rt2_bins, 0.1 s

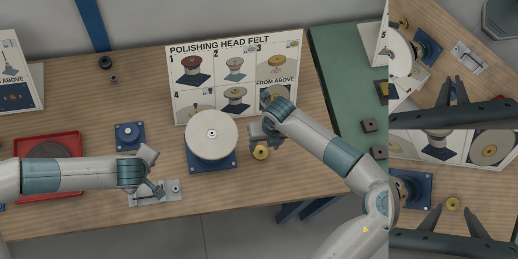R 589 -409 70, 0 0 -100, -3 -100 0, 66. L 549 -44 149, 31 -12 -94, -70 65 -31, 14. Base. Camera 185 -129 1313, 37 -5 -93, -14 -99 0

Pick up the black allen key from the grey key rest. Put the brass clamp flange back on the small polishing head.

0 128 128 124 128 128 129 124 118 130 124 121 123 152 228 128 128 128
